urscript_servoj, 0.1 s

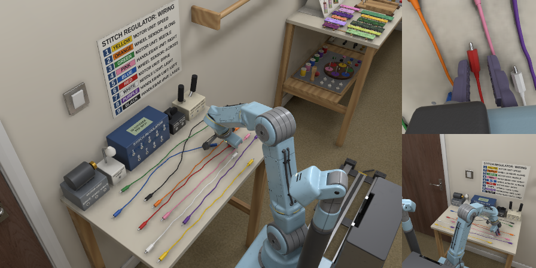R joints 22 15 3 112 -48 63 83, 444 -220 868, -8 -40 -91, -98 19 0, 23. Torso joints 310. Base. Camera -134 749 1939, 44 -59 -67, -80 -59 -1
servoj([0.3907, 0.2580, 0.0548, 1.9487, -0.8381, 1.1060, 1.4443])
rq_move(174)
set_torso([0.310])
set_base([0.000, 0.000, 0.0000])

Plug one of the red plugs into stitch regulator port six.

servoj([0.3914, 0.2604, 0.0541, 1.9481, -0.8381, 1.1034, 1.4453])
rq_move(195)
